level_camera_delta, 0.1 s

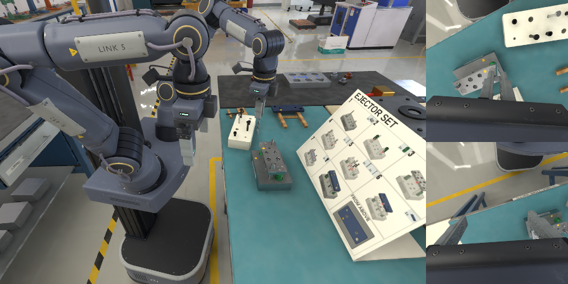R -43 309 393, 0 100 0, 22 0 97, 110. L 147 393 652, -1 100 1, 48 0 88, 10. Base. Camera 589, -1 62 79, 100 2 0

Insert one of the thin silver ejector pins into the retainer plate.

R500500500 L516501452500500499490
